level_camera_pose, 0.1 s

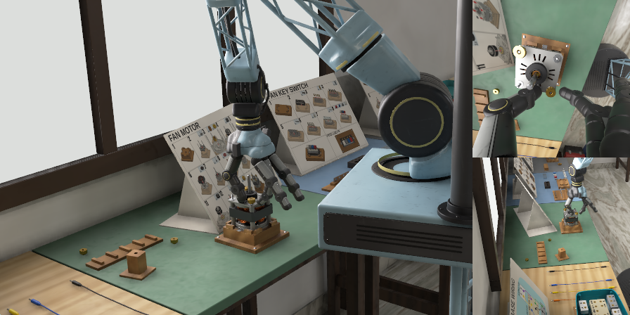R 6 589 1638, 0 100 0, 84 0 -54, 32, tips 0 -30 175, 30 117 163, 0 25 178, -30 115 165. Base. Camera 1524, -2 29 96, 100 6 0
R502647659500600500584500446032t500500500i500500500m500500500r500500500 B500500500

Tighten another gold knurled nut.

R502648659500600500597500475040t500493501i500506496r500508493
